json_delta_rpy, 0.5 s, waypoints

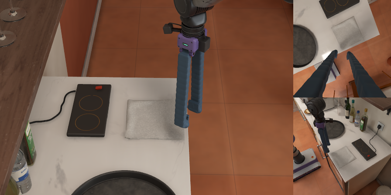R 422 -641 1038, -1 1 -100, -53 -85 0, 57. Camera 508 482 2085, 3 -75 -66, -100 -3 -1

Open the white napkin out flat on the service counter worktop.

{"arm": {"position": {"x": 41.2, "y": -24.4, "z": -57.4}, "rotation": {"roll": -0.4, "pitch": -0.5, "yaw": -12.8}}}
